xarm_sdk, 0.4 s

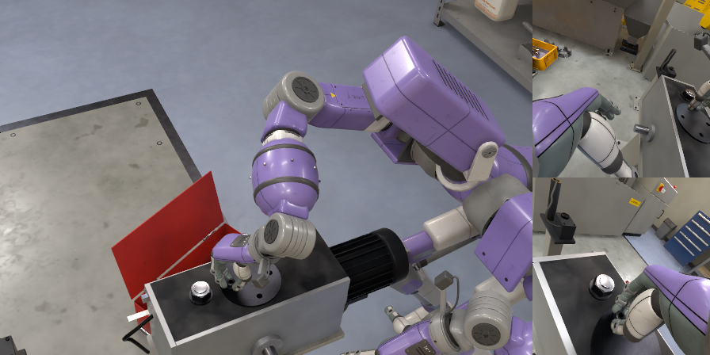R 653 -44 641, 0 0 -100, 52 -85 0, 7, tips 16 36 123, 24 58 125, 6 57 124, -10 40 64. L 489 177 676, 7 -74 -66, -91 -32 27, 96, tips 15 12 123, 21 -106 124, 4 -106 125, -13 -107 122. Camera 959 648 1690, -33 -62 -71, -90 43 4
right.set_servo_cartesian([652.6, -43.9, 641.4, -179.9, 0.0, 31.3])
right.set_gripper_position(59)
right.move_thumb(15.7, 36.2, 123.1)
right.move_index(23.6, 58.2, 124.7)
right.move_middle(5.6, 57.5, 124.1)
right.move_ring(-9.8, 40.5, 63.7)
left.set_servo_cartesian([488.7, 177.4, 675.7, 157.8, -44.2, -54.4])
left.set_gripper_position(850)
left.move_thumb(15.0, 12.0, 123.1)
left.move_index(21.1, -105.6, 124.2)
left.move_middle(3.9, -106.2, 125.3)
left.move_ring(-12.6, -106.9, 121.5)

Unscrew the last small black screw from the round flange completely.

right.set_servo_cartesian([652.5, -45.7, 642.8, -179.7, 0.1, 79.0])
right.set_gripper_position(0)
right.move_thumb(16.9, 56.5, 115.1)
right.move_index(21.3, 46.0, 120.8)
right.move_middle(6.0, 47.6, 120.2)
right.move_ring(-9.8, 40.5, 59.1)
left.set_servo_cartesian([488.7, 177.2, 675.6, 157.9, -44.1, -54.5])
